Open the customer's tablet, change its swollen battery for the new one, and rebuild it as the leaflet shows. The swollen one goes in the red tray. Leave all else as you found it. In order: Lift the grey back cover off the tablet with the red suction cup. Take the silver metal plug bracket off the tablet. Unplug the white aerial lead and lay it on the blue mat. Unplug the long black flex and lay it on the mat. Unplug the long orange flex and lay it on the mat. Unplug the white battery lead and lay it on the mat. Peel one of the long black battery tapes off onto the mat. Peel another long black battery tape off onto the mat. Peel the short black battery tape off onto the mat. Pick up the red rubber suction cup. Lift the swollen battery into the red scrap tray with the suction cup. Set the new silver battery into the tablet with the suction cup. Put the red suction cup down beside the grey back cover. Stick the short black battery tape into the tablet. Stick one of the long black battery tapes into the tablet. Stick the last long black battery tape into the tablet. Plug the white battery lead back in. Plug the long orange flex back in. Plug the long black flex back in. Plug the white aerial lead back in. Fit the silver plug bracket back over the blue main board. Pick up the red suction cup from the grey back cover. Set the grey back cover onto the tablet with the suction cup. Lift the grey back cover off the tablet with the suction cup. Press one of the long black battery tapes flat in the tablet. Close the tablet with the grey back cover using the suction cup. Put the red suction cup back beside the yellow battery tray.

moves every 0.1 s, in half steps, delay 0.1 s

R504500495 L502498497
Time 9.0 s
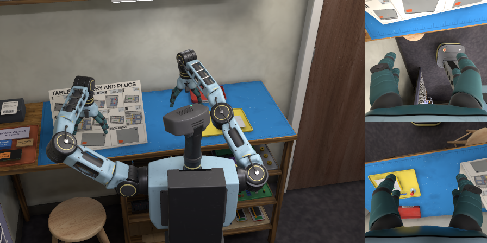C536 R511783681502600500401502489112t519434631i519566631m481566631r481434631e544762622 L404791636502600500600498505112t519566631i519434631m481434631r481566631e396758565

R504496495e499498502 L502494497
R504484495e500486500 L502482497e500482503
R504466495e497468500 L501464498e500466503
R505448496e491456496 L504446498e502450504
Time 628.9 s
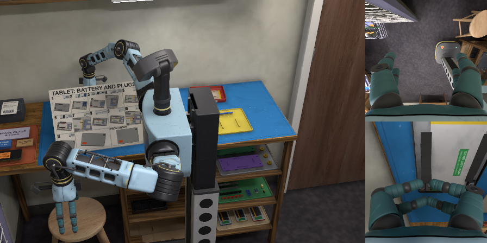C536 R381829762493600500523502403009t519488609i519513609m481506607r481495607e440740719 L421758488499600502484498599112t519566631i519434631m481434631r481566631e492725487

R498506499501498498500
R498506499
R498506499
R498506499500500500500
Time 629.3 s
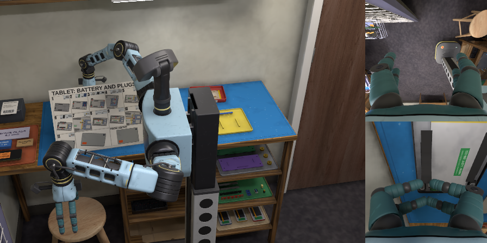C536 R380830762494600501524502403009t519488609i519513609m481506607r481495607e439741719 L421758488499600502484498599112t519566631i519434631m481434631r481566631e492725487

R498506499
R497506498
R497508498
R497508498
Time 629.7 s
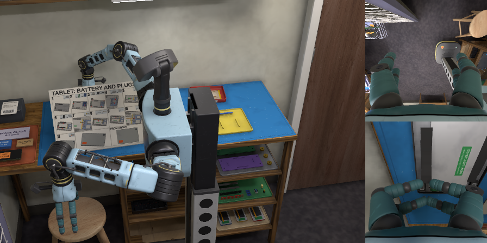C536 R380832761494600500524502403009t519488609i519513609m481506607r481495607e438742719 L421758488499600502484498599112t519566631i519434631m481434631r481566631e492725487

R497508498
R498506499
R498506499
R497506498
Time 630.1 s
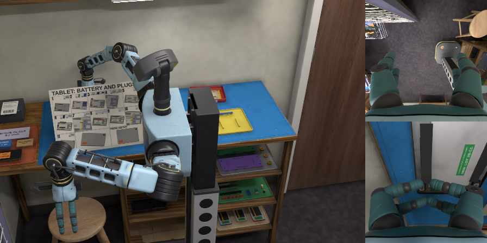C536 R379833761494600501524502403009t519488609i519513609m481506607r481495607e437744719 L421758488499600502484498599112t519566631i519434631m481434631r481566631e492725487

R497508498
R497508498
R498508499
R497506498
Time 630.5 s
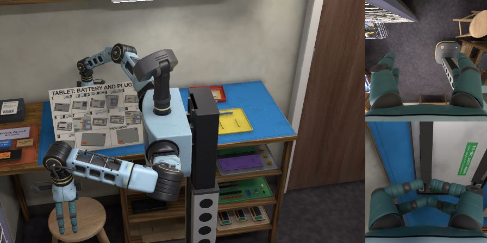C536 R378835761494600500524502403009t519488609i519513609m481506607r481495607e436745718 L421758488499600502484498599112t519566631i519434631m481434631r481566631e492725487

R498506499
R497506498
R497506498
R497506498
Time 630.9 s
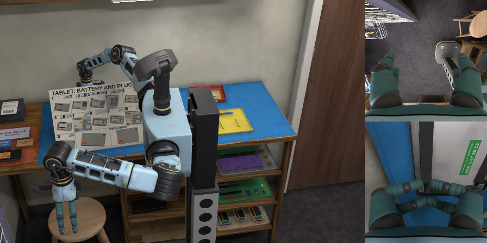C536 R377836761494600500524502403009t519488609i519513609m481506607r481495607e435746718 L421758488499600502484498599112t519566631i519434631m481434631r481566631e492725487

R497506498
R498506499
R498506499
R498506499
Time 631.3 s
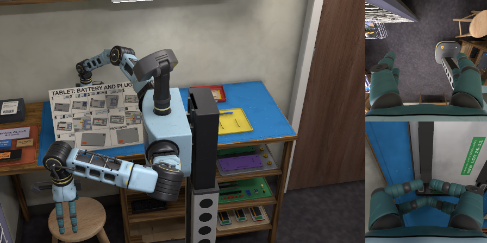C536 R377838761494600500524502403009t519488609i519513609m481506607r481495607e435747718 L421758488499600502484498599112t519566631i519434631m481434631r481566631e492725487

R497506498
R498506499
R498506499
R498506499
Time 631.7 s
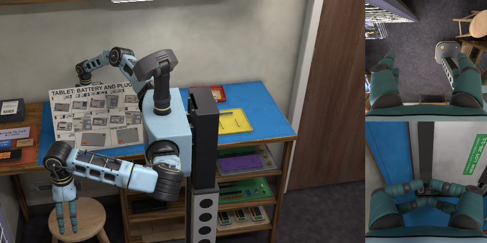C536 R376839761494600501524502403009t519488609i519513609m481506607r481495607e434749718 L421758488499600502484498599112t519566631i519434631m481434631r481566631e492725487

hold
R501504498
hold
R501500498
